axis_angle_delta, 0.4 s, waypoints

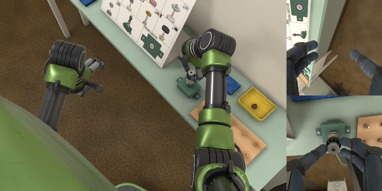R 578 23 1001, 0 -2 -100, -36 -93 2, 22, tips 0 -21 145, 12 18 146, -12 18 146. L 393 298 1046, 57 7 -82, -82 10 -56, 60, tips 0 39 146, 12 -38 146, -12 -38 146. Base. Camera 71 -118 1867, 36 26 -89, 48 -88 -6

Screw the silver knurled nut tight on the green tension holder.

right position: -0.1 0.2 0.0; rotation: 0.01 0.01 1.00 58.6; gripper: 2.3; thumb: 0.0 0.0 0.1; index: 0.0 0.0 0.1; middle: 0.0 0.0 0.1
left position: 0.0 0.0 0.0; rotation: -0.24 -0.97 0.04 0.1; gripper: 6.0; thumb: 0.0 0.1 0.0; index: 0.0 -0.1 0.0; middle: 0.0 -0.1 0.0
base: 0.0 0.0 0.0
